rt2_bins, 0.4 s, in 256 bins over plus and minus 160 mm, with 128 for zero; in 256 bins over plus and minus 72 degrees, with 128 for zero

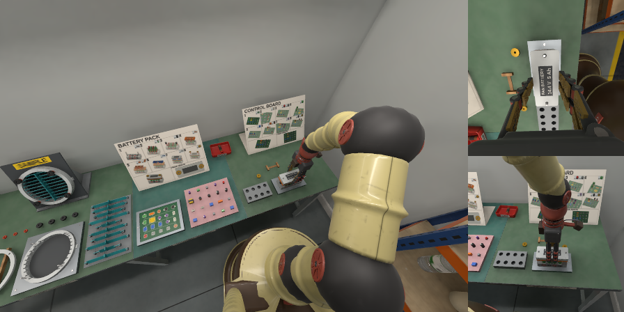R 463 -157 106, 0 0 -100, -96 -27 0, 57. Base. Camera 47 186 938, 56 -3 -83, -5 -100 0

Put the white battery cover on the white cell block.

0 128 128 126 128 128 128 118 128 128 128
